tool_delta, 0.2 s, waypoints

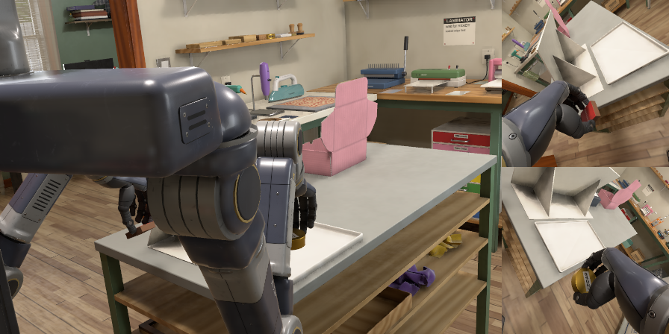R 32 390 905, 0 100 0, 19 0 98, 50, tips 15 14 124, 22 77 125, 4 79 125, -13 73 122, -27 75 109. L -268 391 1037, 0 100 0, -57 0 -82, 31, tips 15 -24 124, 21 -72 126, 4 -69 125, -12 -65 121, -27 -65 110. Base. Camera 1385, -2 27 96, 100 9 0

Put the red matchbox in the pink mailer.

R500500500500500500485t499518497i499492499m500490497r501498499l500500500 L500500500500500500485t502484496i500511497m500505498r500499500l500500500 B502560464
